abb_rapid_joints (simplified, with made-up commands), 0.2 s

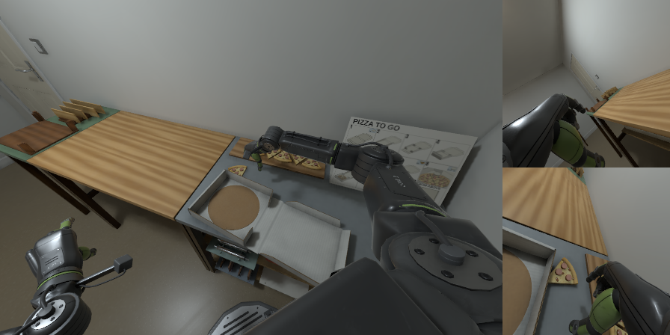R joints 64 50 -73 85 53 -51 27, 600 -288 912, 4 -8 -100, 98 22 2, 50, tips 15 2 124, 15 91 126, 6 44 74, -10 40 66, -22 39 59. L joints 52 67 -90 136 -29 -86 103, 459 279 1002, 68 19 -71, -68 -18 -71, 57, tips 15 2 125, 15 -96 126, 6 -44 74, -10 -40 66, -21 -39 60. Torso joints 476. Base. Head -26 45. Camera 96 -35 1447, 64 -31 -71, -43 -90 0
T_ROB_R: MoveAbsJ [63.5,50.3,-73.5,84.6,53.0,-50.8,26.8], v10, fine, tool0;
T_ROB_R: g_MoveTo 50.4;
T_ROB_R: Set_thumb [15.0,2.0,124.1];
T_ROB_R: Set_index [15.1,91.2,125.7];
T_ROB_R: Set_middle [6.4,43.6,74.1];
T_ROB_R: Set_ring [-9.8,40.3,65.7];
T_ROB_R: Set_little [-21.9,39.2,59.2];
T_ROB_L: MoveAbsJ [51.5,67.1,-90.1,135.7,-29.3,-86.4,102.6], v10, fine, tool0;
T_ROB_L: g_MoveTo 56.8;
T_ROB_L: Set_thumb [15.2,2.0,124.8];
T_ROB_L: Set_index [15.0,-95.9,125.8];
T_ROB_L: Set_middle [6.1,-43.7,74.1];
T_ROB_L: Set_ring [-9.7,-40.4,66.4];
T_ROB_L: Set_little [-21.5,-39.2,59.6];
Set_torso [475.9];
Set_base [0.0,0.0,0.0];
Set_head [-25.7,45.0];

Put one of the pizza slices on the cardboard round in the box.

T_ROB_R: MoveAbsJ [66.3,41.1,-74.3,72.9,57.9,-48.9,14.1], v300, fine, tool0;
T_ROB_R: Set_thumb [15.1,2.6,123.9];
T_ROB_R: Set_index [15.2,91.4,125.7];
T_ROB_R: Set_middle [6.4,43.7,73.9];
T_ROB_R: Set_ring [-9.8,40.6,64.9];
T_ROB_R: Set_little [-21.7,39.1,59.2];
T_ROB_L: MoveAbsJ [51.5,67.1,-90.1,135.8,-29.4,-86.4,102.7], v10, fine, tool0;
T_ROB_L: g_MoveTo 56.7;
T_ROB_L: Set_middle [6.1,-43.7,74.2];
T_ROB_L: Set_ring [-9.7,-40.7,65.5];
T_ROB_L: Set_little [-21.4,-39.2,59.7];
Set_base [0.1,0.1,0.0];
Set_head [-25.8,45.0];
